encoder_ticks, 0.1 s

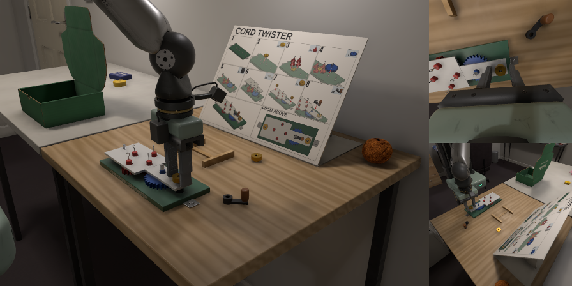R joints -17 27 -50 122 30 44 132, 416 -173 48, 0 0 -100, -9 -100 0, 38. Torso joints 482. Camera 49 -727 383, 59 72 -38, 77 -64 -2
1854,2356,1483,3440,2395,2544,3555,38,482

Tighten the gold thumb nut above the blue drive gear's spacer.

1855,2357,1484,3441,2395,2543,3553,40,482
